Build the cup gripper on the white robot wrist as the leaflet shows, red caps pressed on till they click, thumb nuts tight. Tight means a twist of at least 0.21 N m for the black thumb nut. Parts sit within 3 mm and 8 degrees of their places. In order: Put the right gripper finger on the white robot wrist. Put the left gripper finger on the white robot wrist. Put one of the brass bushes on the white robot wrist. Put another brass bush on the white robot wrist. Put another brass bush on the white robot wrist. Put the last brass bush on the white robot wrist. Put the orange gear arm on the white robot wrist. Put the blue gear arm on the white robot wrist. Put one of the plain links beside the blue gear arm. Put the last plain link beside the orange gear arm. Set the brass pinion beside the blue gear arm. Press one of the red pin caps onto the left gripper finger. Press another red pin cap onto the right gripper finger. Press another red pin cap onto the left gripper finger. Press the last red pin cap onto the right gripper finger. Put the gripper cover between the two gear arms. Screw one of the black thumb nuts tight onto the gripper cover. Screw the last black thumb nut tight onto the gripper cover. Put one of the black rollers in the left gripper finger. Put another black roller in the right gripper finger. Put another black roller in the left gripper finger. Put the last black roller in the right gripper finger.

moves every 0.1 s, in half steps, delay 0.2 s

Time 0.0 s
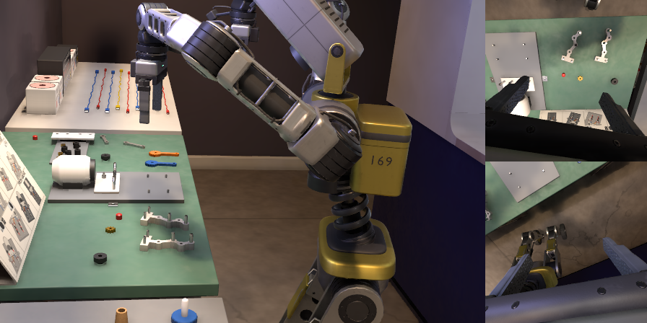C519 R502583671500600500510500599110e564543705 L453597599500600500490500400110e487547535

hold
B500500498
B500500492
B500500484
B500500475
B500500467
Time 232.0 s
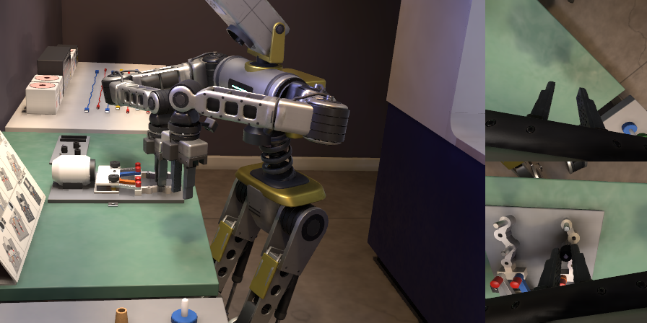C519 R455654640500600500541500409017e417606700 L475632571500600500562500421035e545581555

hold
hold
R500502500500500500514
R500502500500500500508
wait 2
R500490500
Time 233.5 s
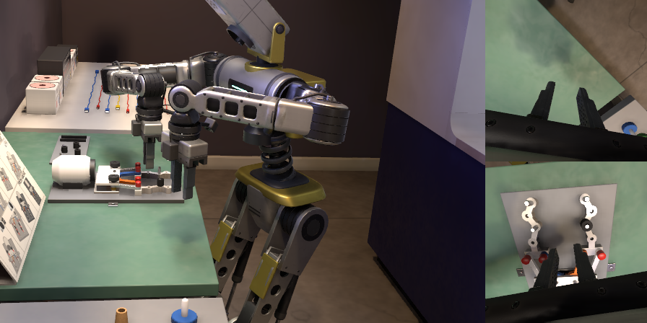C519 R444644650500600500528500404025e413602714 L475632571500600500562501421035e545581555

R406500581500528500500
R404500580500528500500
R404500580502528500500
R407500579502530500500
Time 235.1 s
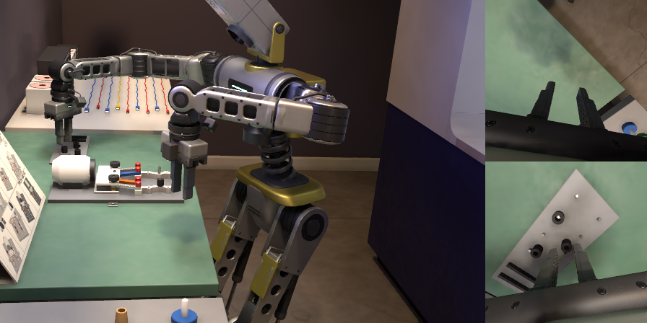C519 R375653707501600500457500410025e423600761 L475632571500600500562500421035e545581555

hold
R500508498
R500516498
R500526500
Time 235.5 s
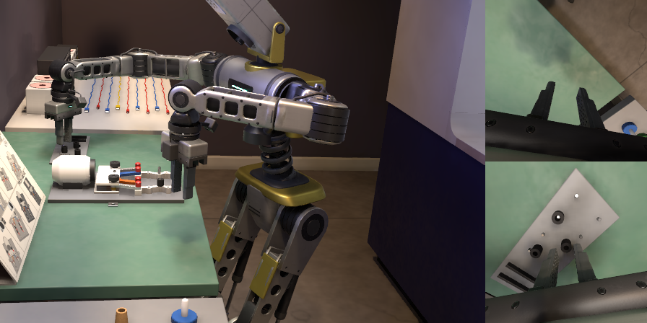C519 R375653707500600500457500410025e423600761 L475632571500600500562500421035e545581555

R500532500
R502522500
hold
R500500500
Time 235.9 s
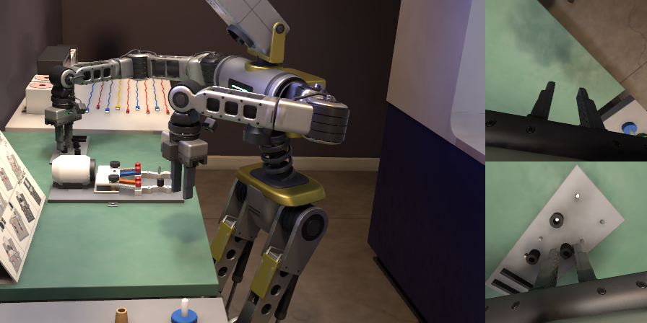C519 R375658707500600500457500410025e423601761 L475632571500600500562500421035e545581555

hold
R500500500500500500483
hold
hold
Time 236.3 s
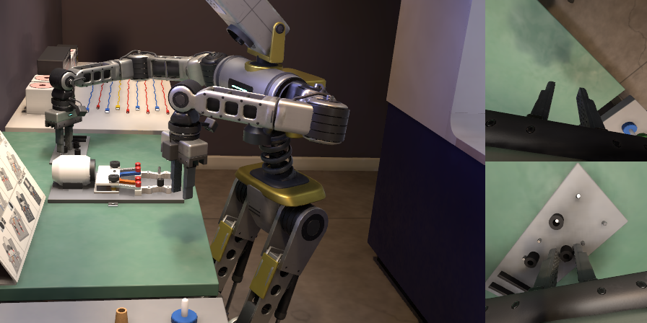C519 R375659707500600500457500410023e423601761 L475632571500600500562500421035e545581555

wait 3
R500498500
R500488500
R500476498
R505464497
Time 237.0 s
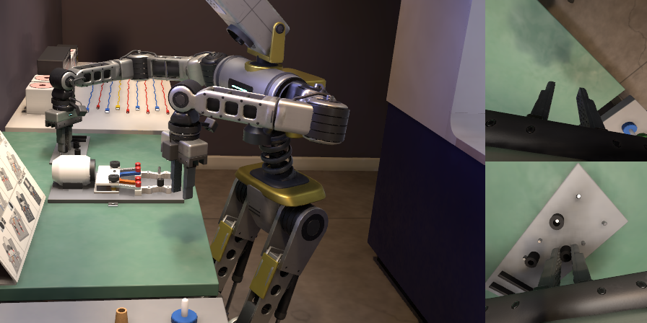C519 R375658707500600500457500410017e423601761 L475632571500600500562500421035e545581555

R514454492e498478502
R536448478e501482504
R561450464e501486504
R580466451500498498500e498492498
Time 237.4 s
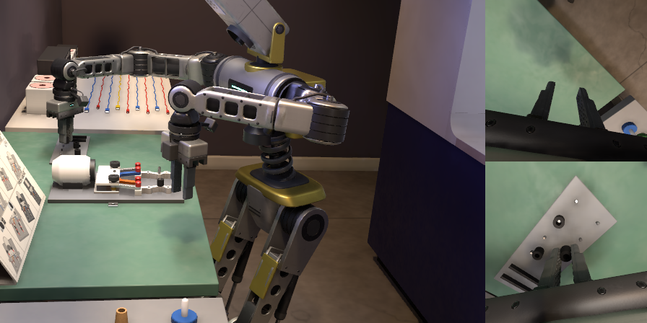C519 R377650706499600500456500410017e423598761 L475632571500600500562500421035e545581555

R592480443
R598492441
R600498441
R598500441
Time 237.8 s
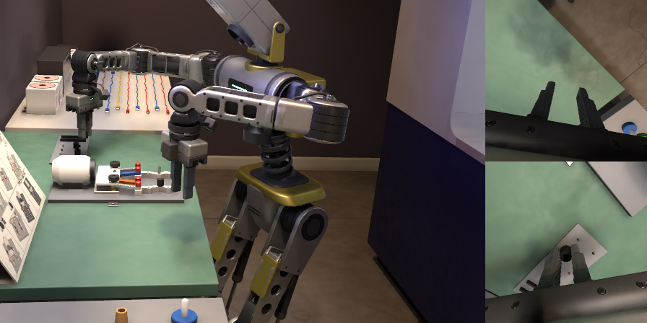C519 R396643694499600500457500410017e423597761 L475632571500600500562500421035e545581555

R598502441
R598502441500498500500
R598500441e473504436
R598500441e473504424
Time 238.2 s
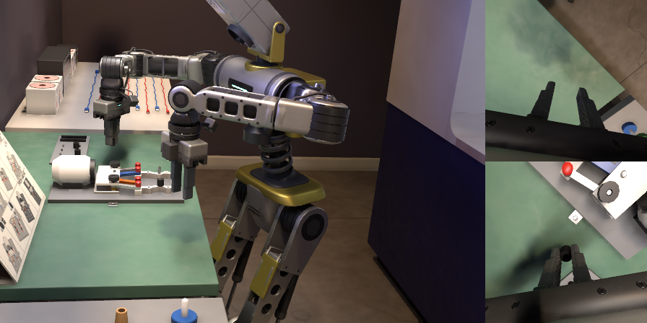C519 R418643682500600500457500410017e419598754 L475632571500600500562500421035e545581555

R598502441e475506412
R592504443498498498500
R582508452
R561518464
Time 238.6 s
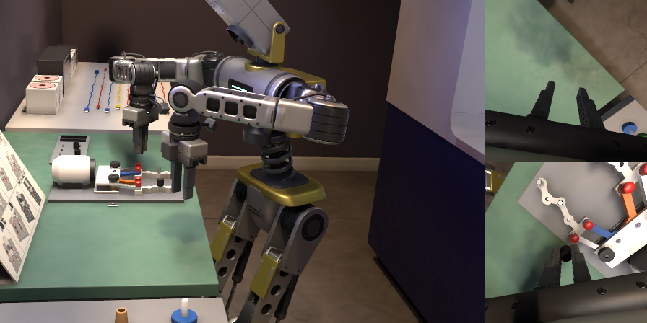C519 R440643668499600500458500409017e414600737 L475632571500600500562500421035e545581555

R539526477
R518518489
R505506497500500500500
hold
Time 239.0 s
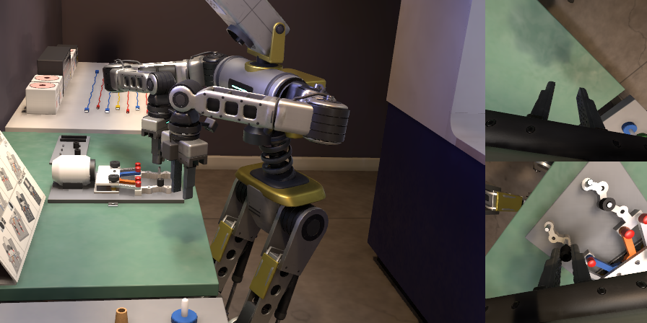C519 R452647662500600500459500409017e413603722 L475632571500600500562500421035e545581555

hold
R500502500
R500508500
R500512500
R498514500
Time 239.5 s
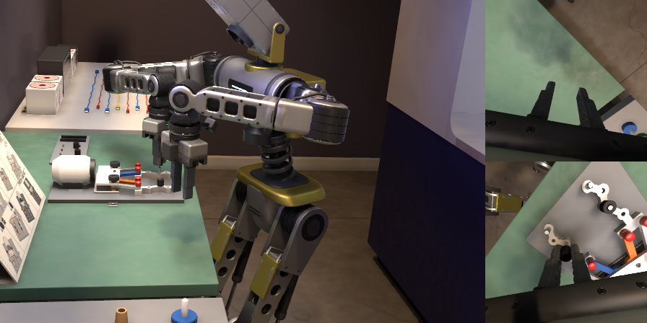C519 R452648661500600500459500409017e413603721 L475632571500600500562500421035e545581555

R498516500
R500520500
R500520500
R500516500
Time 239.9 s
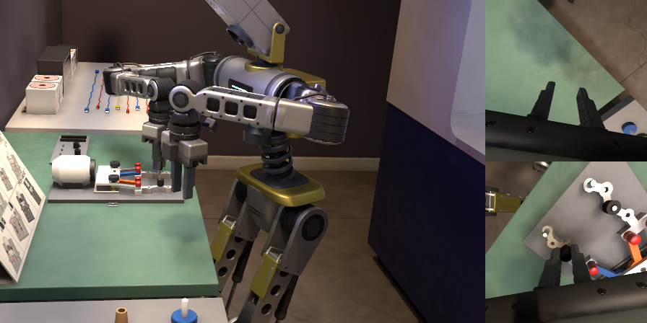C519 R452651661500600500459500409017e413605721 L475632571500600500562500421035e545581555

R500508500
hold
hold
R500502500500500500515
R500502500500500500510
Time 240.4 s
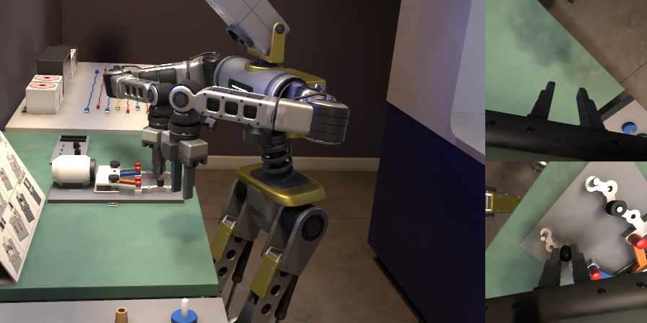C519 R452654661500600500459500409017e413607722 L475632571500600500562500421035e545581555

hold
hold
R500490500
R500472500
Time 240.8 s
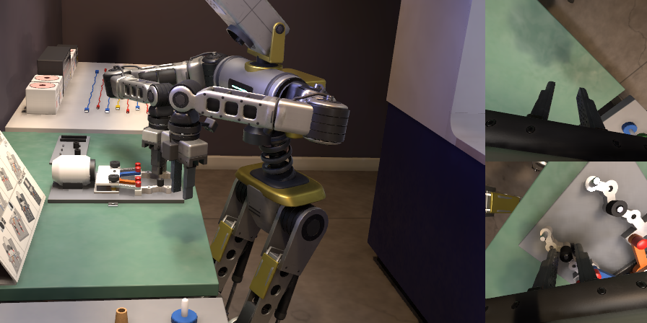C519 R452654661500600500459500409027e413607722 L475632571500600500562500421035e545581555

R486464508
R465468522500498500500
R438476538500496500500
R415486552500494500500
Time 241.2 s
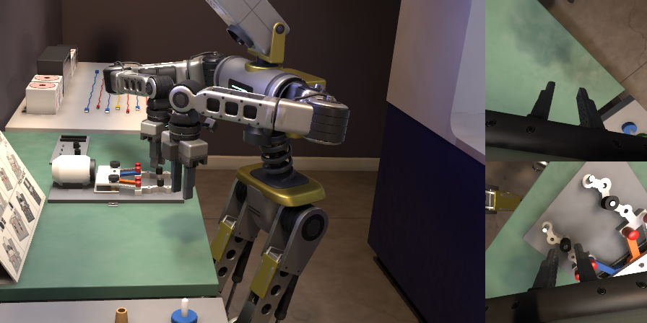C519 R450648663500600500459500409027e413604723 L475632571500600500562500421035e545581555

R401494561500494500500
R397498565500492500500
R397500565502492500500
R397500565502494500500e528480570
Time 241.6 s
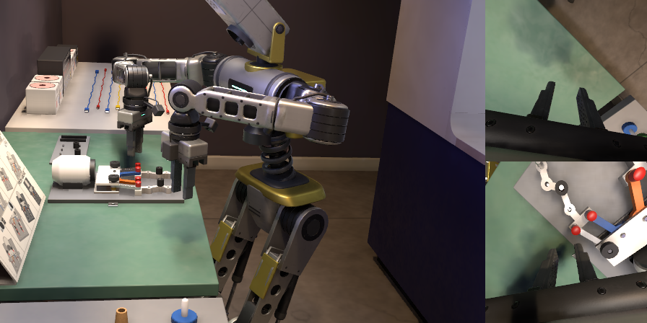C519 R430646675500600500463500407027e415601742 L475632571500600500562501421035e545581555

R395500564500494500500e528484560
R395500566500492502500
R399506563500492502500
R404512558500494502500
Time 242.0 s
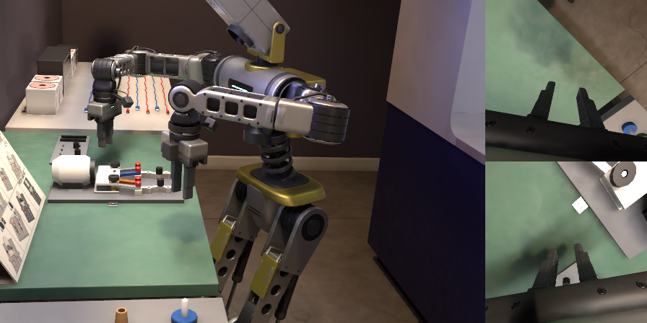C519 R407646689501600500468500405027e421598758 L475632571500600500562501421035e545581555

R422522547502496502500
R450534532502496500500
R475532514
R491516503
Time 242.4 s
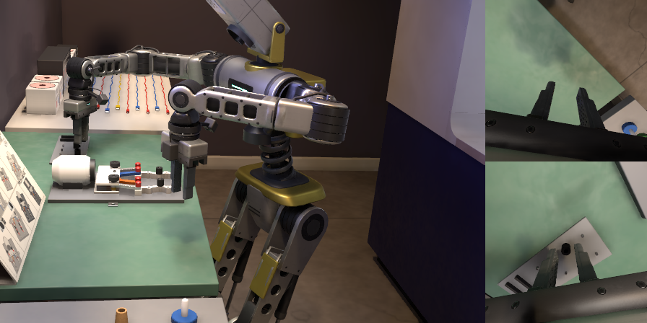C519 R388649701500600500472500404027e424598763 L475632571500600500562500421035e545581555

R500504500
R502500500500500502500
hold
hold
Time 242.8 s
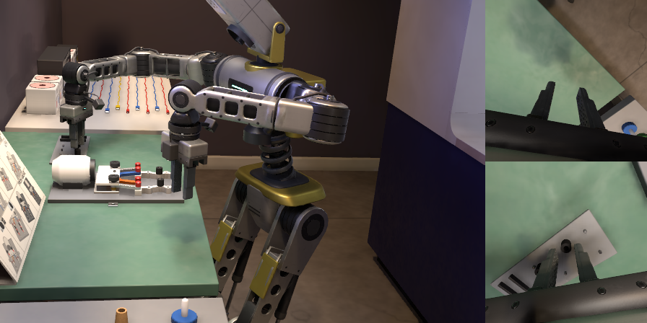C519 R386653702500600500473500404027e424599763 L475632571500600500562500421035e545581555

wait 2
R500500498
hold
R498500498
hold
R500500500
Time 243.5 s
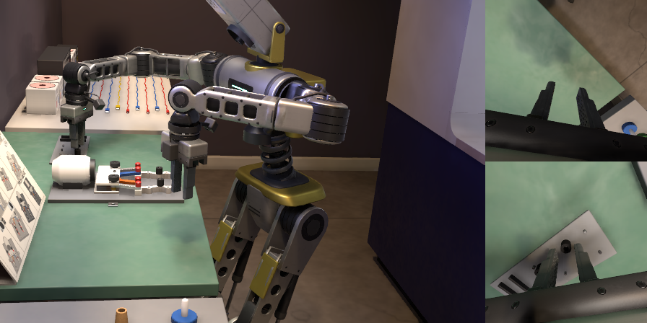C519 R386653702500600500473500404027e424599763 L475632571500600500562500421035e545581555

hold
R500508500
R500518500
R500528500
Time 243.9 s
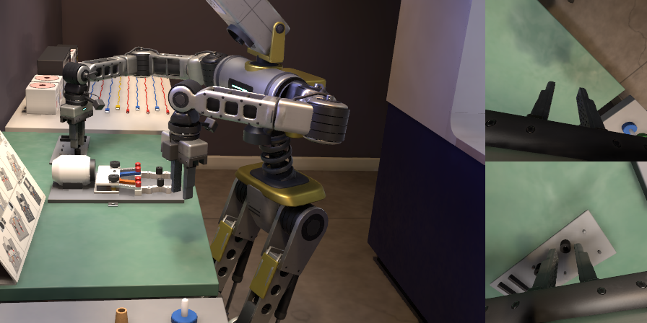C519 R386653702500600500473500404027e424599763 L475632571500600500562500421035e545581555

R500532500
R500520500
R500506500
hold
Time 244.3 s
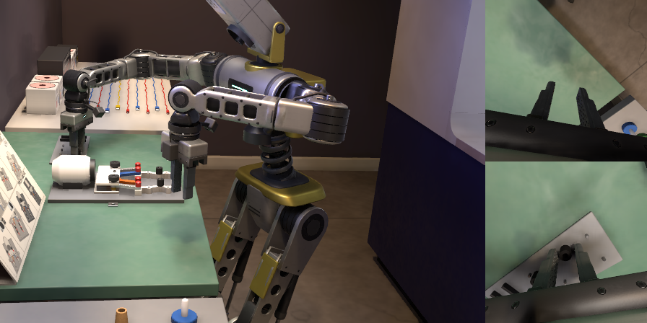C519 R386659702500600500473500404027e424600763 L475632571500600500562500421035e545581555

hold
hold
hold
R500500500500500500481
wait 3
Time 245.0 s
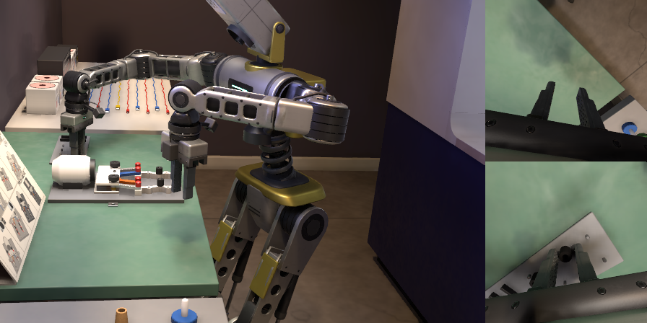C519 R386659702500600500473500404025e424601763 L475632571500600500562500421035e545581555

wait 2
R500494500
R500482500
R502466498
R509454494
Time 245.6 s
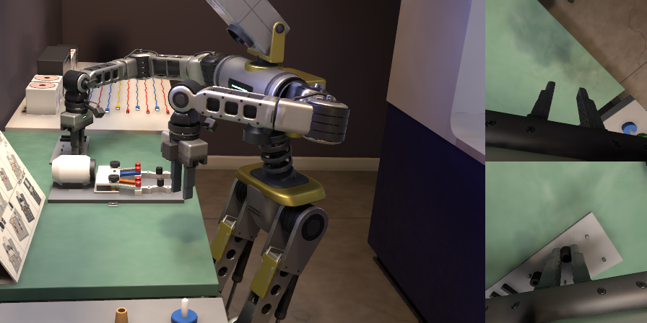C519 R386658702500600500473500404016e424600763 L475632571500600500562500421035e545581555

R528448479
R555448457
R576458441e485488479
R590476429
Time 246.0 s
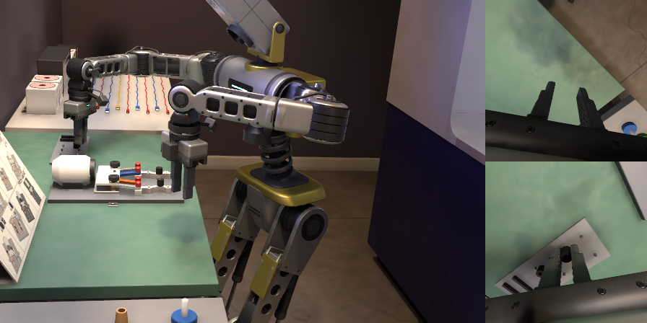C519 R391648698499600500473500404016e424598763 L475632571500600500562500421035e545581555

R597490424
R599498424
R599500424
R599500424
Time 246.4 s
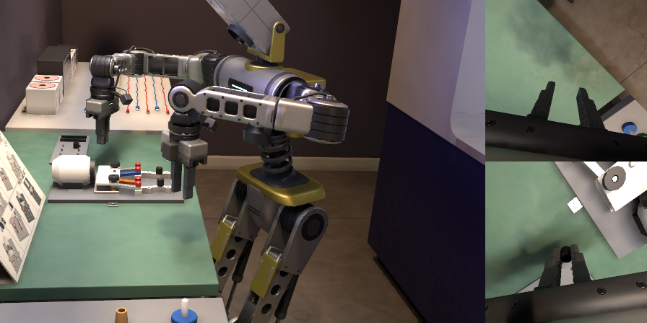C519 R411643682499600500473500404016e420598755 L475632571500600500562500421035e545581555

R599500422e475504404
R599500422e481502393
R597500424e488502388
R597500424
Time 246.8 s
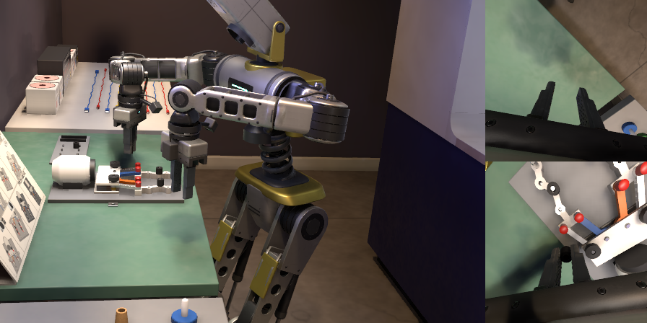C519 R433643665499600500473500404016e414599737 L475632571500600500562500421035e545581555

R597502426
R592506429
R575514443
R552524459
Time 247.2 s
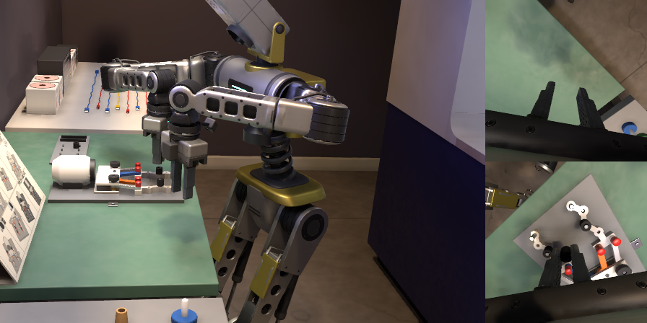C519 R455643649499600500473500404016e413600710 L475632571500600500562500421035e545581555

R529522475
R512510492
R502502498
R500500500500498500500
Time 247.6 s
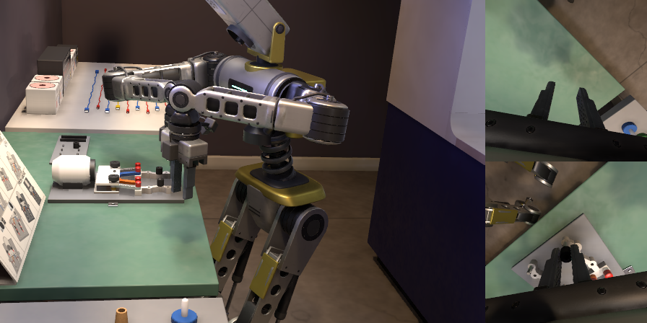C519 R465647641500600500473500404016e418602695 L475632571500600500562500421035e545581555

hold
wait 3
R498500502
hold
hold
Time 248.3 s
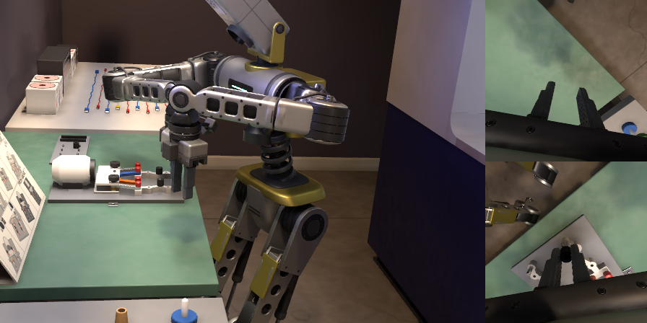C519 R466647641500600500474500404016e418602694 L475632571500600500562500421035e545581555

hold
R500504502
R500510502
R500512502
R500514500
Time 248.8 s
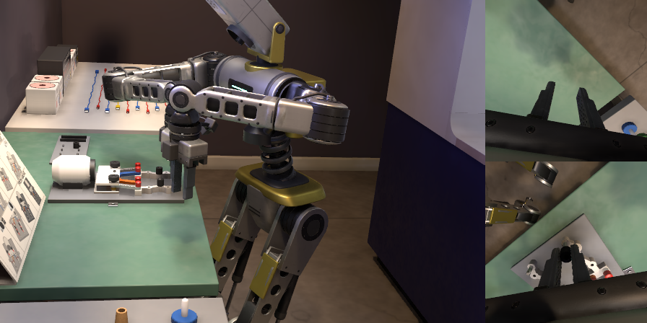C519 R465647641500600500474500404016e418603695 L475632571500600500562500421035e545581555

R500518500
R500522500
R498520500
R498516500
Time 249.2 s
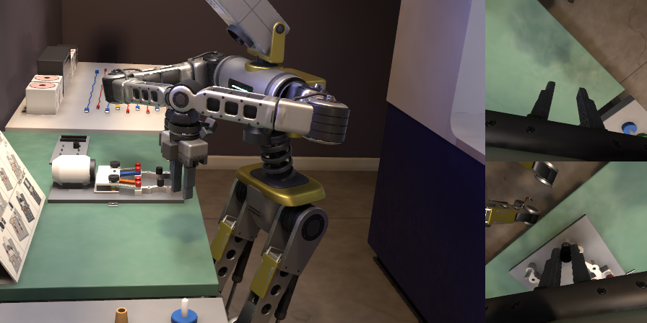C519 R465651642500600500474500404016e418604695 L475632571500600500562500421035e545581555

R500510500
hold
hold
R500500500500500500515
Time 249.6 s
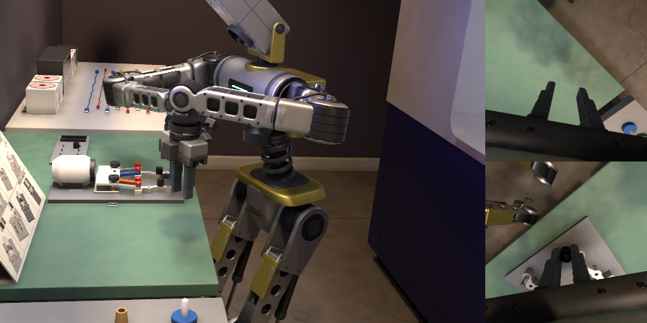C519 R465654642500600500474500404016e418606696 L475632571500600500562500421035e545581555

R500500500500500500511
hold
hold
R500496500
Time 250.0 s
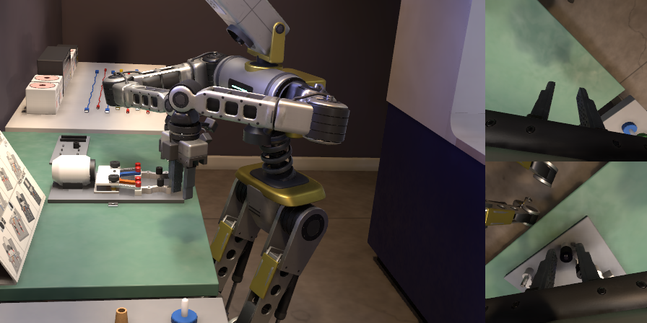C519 R465654642500600500474500404026e418606696 L475632571500600500562500421035e545581555

R500482500
R495468503500498500500
R480466519500490500500
R459470537500480500500
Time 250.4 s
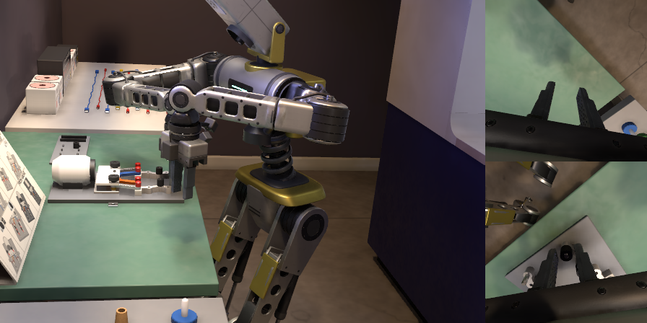C519 R465652642500600500473500404027e418605696 L475632571500600500562500421035e545581555

R439480558500470500500
R424490572500462500500
R415496578500460500500
R412500580502460500500
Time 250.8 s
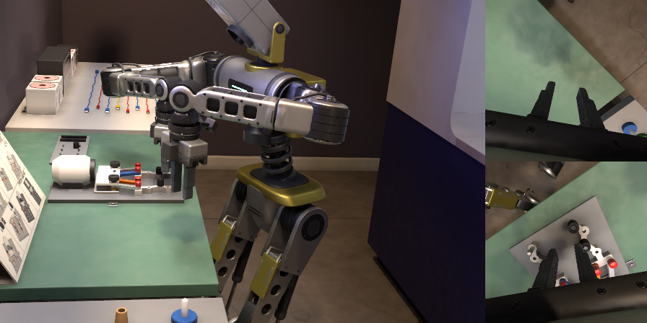C519 R457646649500600500488500401027e414602707 L475632571500600500562501421035e545581555

R414500582502458500500
R414500582500458500500
R412500580500458500500
R412500580502458500500
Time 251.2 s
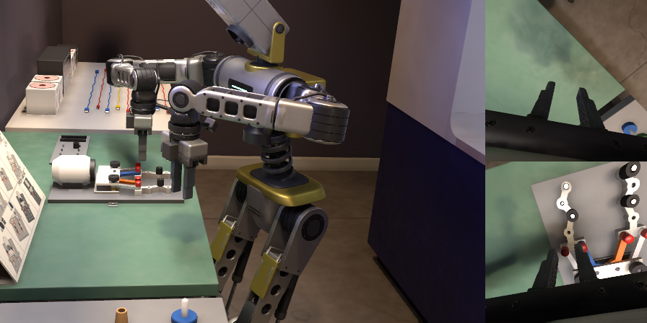C519 R437646667500600500519500402027e413600735 L475632571500600500562501421035e545581555

R412500582502458500500
R414500582500458500500
R414500580500458502500
R412500580500458502500
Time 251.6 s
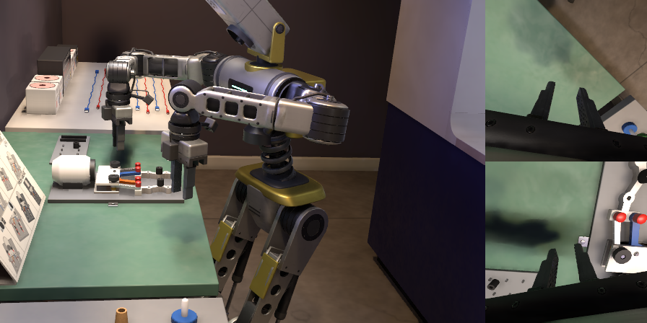C519 R418646685501600500549500413027e421598757 L475632571500600500562501421035e545581555

R412500582502458500500
R412502580502458500500
R419510575500460502500
R429518566500464502500e508492512
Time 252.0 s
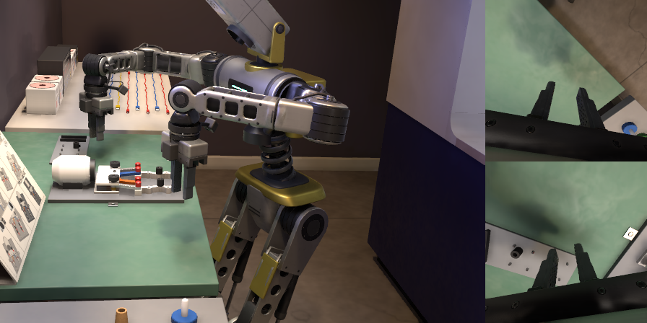C519 R398646703501600500573499432027e428596768 L475632571500600500562501421035e545581555

R449528548500474502500
R469534527500484502500
R488526512502492500500
hold
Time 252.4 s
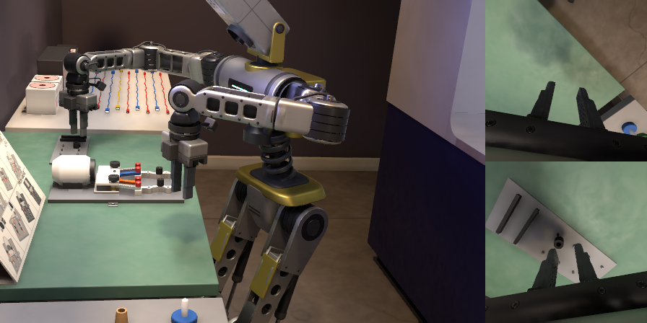C519 R383649718500600499588499453027e431595772 L475632571500600500562500421035e545581555

hold
hold
hold
hold
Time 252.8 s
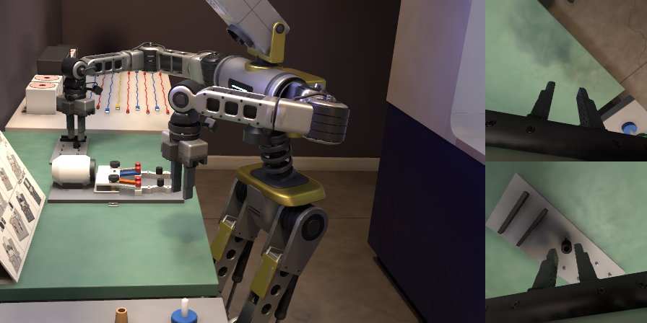C519 R381653719500600500590500456027e430596771 L475632571500600500562500421035e545581555

R500506498
R500516498
R500528500
R500532500
R500522500
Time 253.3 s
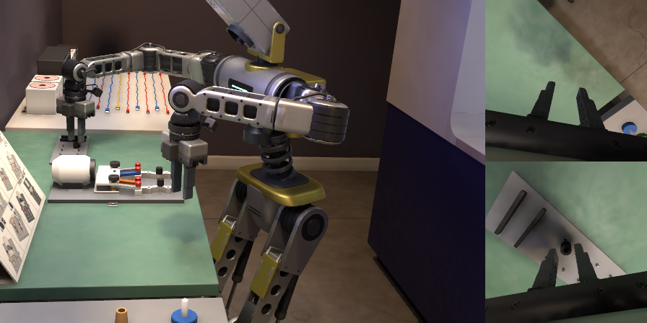C519 R381655719500600500590500456027e430596771 L475632571500600500562500421035e545581555

hold
hold
hold
R500500500500500500481
hold
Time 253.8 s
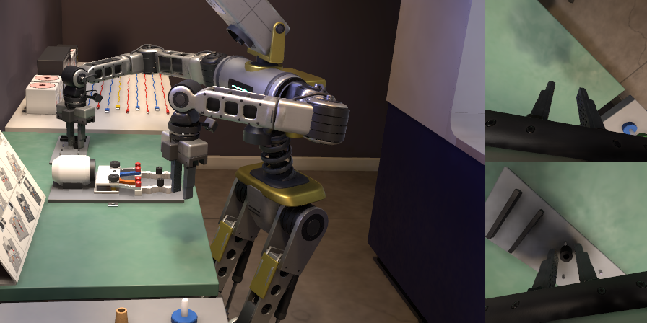C519 R381659719500600500590500456027e430597771 L475632571500600500562500421035e545581555

hold
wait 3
R500494500
R500482500
R503468496
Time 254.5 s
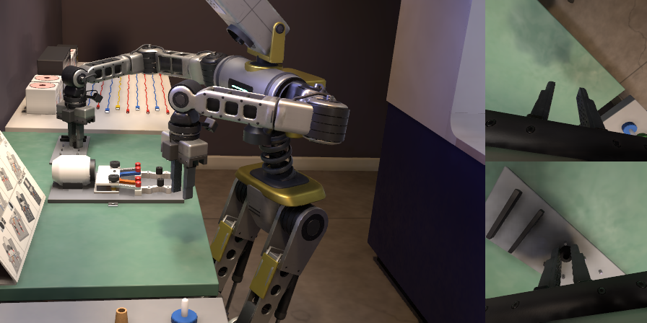C519 R381659719500600500590500456016e430597771 L475632571500600500562500421035e545581555

R509454494
R528448481
R555448463
R579458445
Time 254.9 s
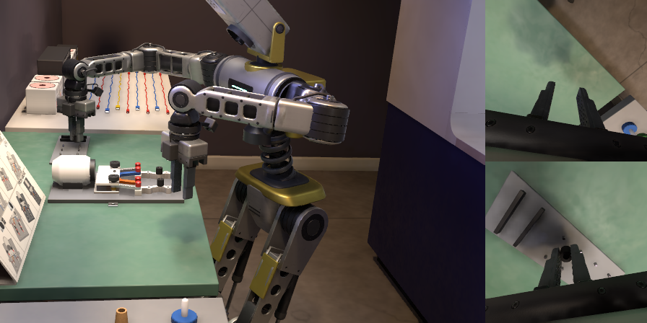C519 R382652718500600500590500456016e430596771 L475632571500600500562500421035e545581555

R593474436
R598488430
R600498429
R603502427e470502464
